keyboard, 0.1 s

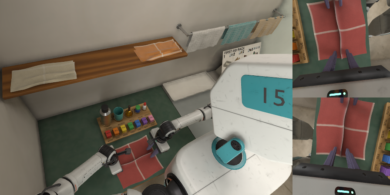R 143 1009 385, -18 98 -9, -44 0 90, 38. L -33 1008 298, 18 98 9, 44 0 -90, 38. Base. Camera 1792, 9 79 61, 99 -12 0

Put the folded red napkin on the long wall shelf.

R> f1 L> f2
